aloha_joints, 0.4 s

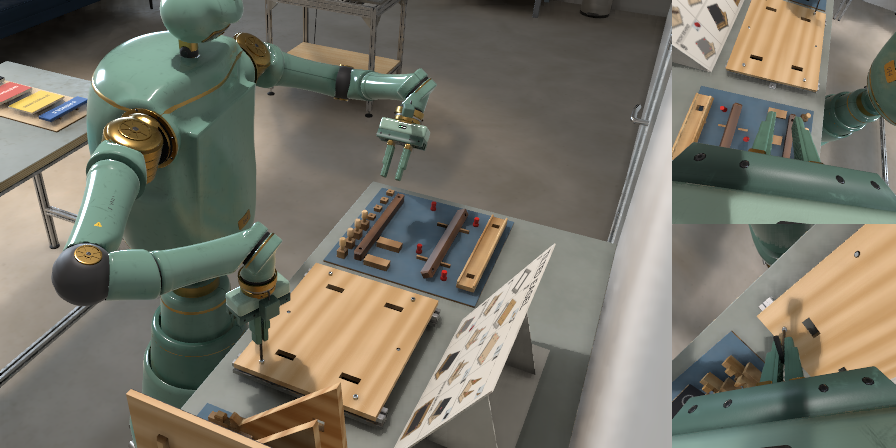R joints 75 75 -90 131 104 -95 -62, 323 -308 111, -2 2 -100, 52 85 1, 4. L joints 55 51 -42 105 134 -103 -20, 440 184 221, -7 -64 -77, -99 10 0, 24. Torso joints 391. Base. Camera 753 -1193 1037, -25 79 -56, 95 32 2
[0.952, 0.891, -0.733, 1.829, 2.334, -1.791, -0.347, 0.22, 1.313, 1.309, -1.565, 2.292, 1.812, -1.653, -1.089, 0.04, 0.391, 0.000, 0.000, 0.000]

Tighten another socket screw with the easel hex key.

[0.952, 0.891, -0.733, 1.829, 2.334, -1.791, -0.347, 0.22, 1.304, 1.306, -1.568, 2.290, 1.797, -1.644, -1.090, 0.00, 0.391, 0.000, 0.000, 0.000]
